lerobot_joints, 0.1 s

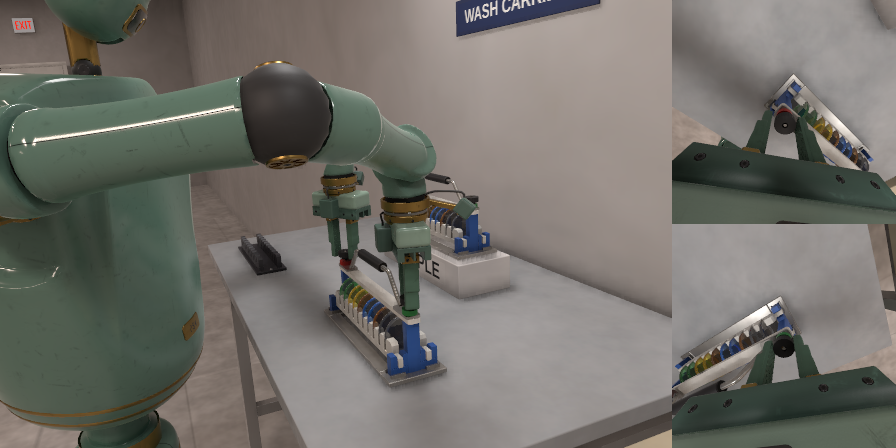R joints 104 3 -110 78 -103 86 -142, 486 23 132, 0 1 -100, 14 -99 -1, 27. L joints 74 65 -74 128 116 -112 154, 370 271 131, 1 0 -100, 82 -58 1, 33. Torso joints 356. Base. Camera 466 -705 434, -11 96 -24, 99 9 -8
{"right_j1.pos": 103.9, "right_j2.pos": 3.3, "right_j3.pos": -109.7, "right_j4.pos": 77.7, "right_j5.pos": -102.9, "right_j6.pos": 86.4, "right_j7.pos": -142.2, "right_grip.pos": 25, "left_j1.pos": 73.9, "left_j2.pos": 64.8, "left_j3.pos": -74.2, "left_j4.pos": 128.3, "left_j5.pos": 116.4, "left_j6.pos": -112.3, "left_j7.pos": 153.5, "left_grip.pos": 30, "t1.pos": 356.0, "forward.pos": 0.0, "left.pos": 0.0, "turn_left.pos": 0.0}

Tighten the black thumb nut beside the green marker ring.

{"right_j1.pos": 103.8, "right_j2.pos": 3.3, "right_j3.pos": -109.7, "right_j4.pos": 77.7, "right_j5.pos": -102.9, "right_j6.pos": 86.4, "right_j7.pos": -142.2, "right_grip.pos": 19, "left_j1.pos": 73.8, "left_j2.pos": 64.8, "left_j3.pos": -74.2, "left_j4.pos": 128.2, "left_j5.pos": 116.3, "left_j6.pos": -112.2, "left_j7.pos": 153.3, "left_grip.pos": 19, "t1.pos": 356.0, "forward.pos": 0.0, "left.pos": 0.0, "turn_left.pos": 0.0}
